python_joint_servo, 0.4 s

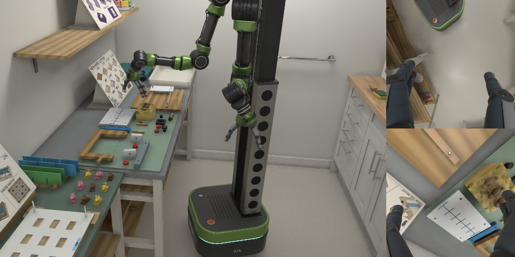R joints -1 9 90 -31 -76 -123, 562 -267 125, -1 3 -100, -58 81 3, 126, tips 0 -95 132, 12 94 134, -12 94 133. L joints 65 -18 125 -38 -98 -113, 137 487 168, 0 -6 -100, -78 62 -4, 126, tips 0 75 145, 12 -74 147, -12 -74 147. Torso joints 816. Base. Camera 677 1798 949, -20 -86 -46, -98 22 3
right.servo_j([-0.010, 0.159, 1.571, -0.544, -1.333, -2.154])
right.gripper.move(0.126)
right.move_thumb(0.000, -0.095, 0.132)
right.move_index(0.012, 0.094, 0.134)
right.move_middle(-0.012, 0.094, 0.133)
left.servo_j([1.129, -0.308, 2.177, -0.659, -1.703, -1.965])
left.gripper.move(0.126)
left.move_thumb(0.000, 0.075, 0.145)
left.move_index(0.012, -0.074, 0.147)
left.move_middle(-0.012, -0.074, 0.147)
torso.move(0.816)
base.move(0.000, 0.000, 0.000)

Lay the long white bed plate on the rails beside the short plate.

right.servo_j([-0.137, 0.355, 1.236, -0.395, -1.047, -2.457])
right.move_index(0.012, 0.094, 0.133)
right.move_middle(-0.012, 0.095, 0.133)
left.servo_j([1.130, -0.308, 2.177, -0.658, -1.703, -1.966])
